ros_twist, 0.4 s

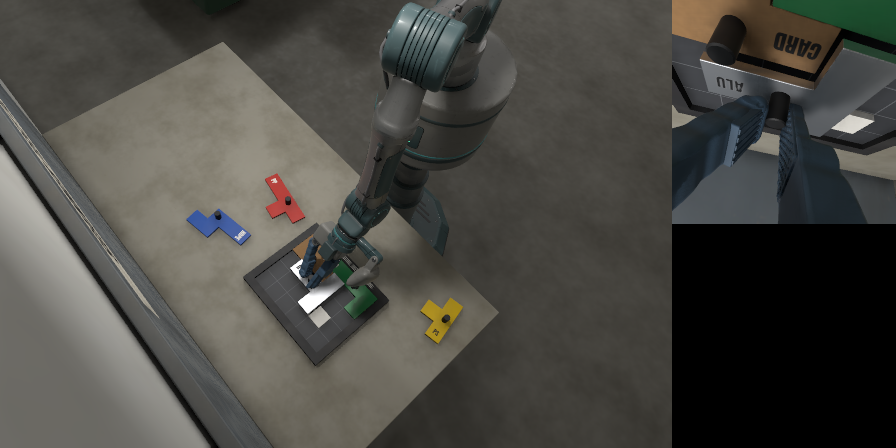R 616 166 51, 63 1 -78, 2 100 3, 15. Base. Camera 878 430 1103, -35 -29 -89, -74 67 7

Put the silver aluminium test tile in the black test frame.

twist: {linear: {x: 0.003, y: 0.000, z: -0.021}, angular: {x: 0.00, y: 0.00, z: 0.00}}
gripper: {position: 0.000}
cmd_vel: {linear: {x: 0.000, y: 0.000}, angular: {z: 0.000}}
